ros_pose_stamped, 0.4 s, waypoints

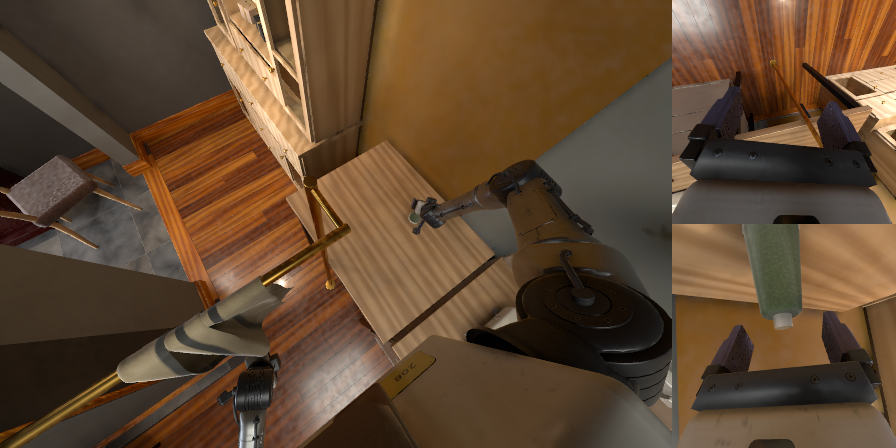R 348 -600 119, 42 -49 -76, 77 64 1, 86. L 219 217 243, 27 5 -96, 94 -21 25, 94. Base. Head -34 69. Camera 206 -31 1012, 30 -20 -93, -56 -83 0
right_pose: {position: {x: 0.3484, y: -0.5998, z: 0.1191}, orientation: {x: 0.401, y: 0.850, z: -0.143, w: 0.312}}
right_gripper: {position: 0.0860}
left_pose: {position: {x: 0.2188, y: 0.2169, z: 0.2433}, orientation: {x: 0.769, y: 0.624, z: 0.119, w: 0.067}}
left_gripper: {position: 0.0940}
base: {forward: 0.0000, left: 0.0000, turn_left: 0.000}
head: {pan: -0.595, tilt: 1.200}

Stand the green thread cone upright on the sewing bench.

right_pose: {position: {x: 0.3435, y: -0.5937, z: 0.0743}, orientation: {x: 0.400, y: 0.850, z: -0.143, w: 0.312}}
right_gripper: {position: 0.0796}
base: {forward: -0.0001, left: 0.0000, turn_left: 0.000}
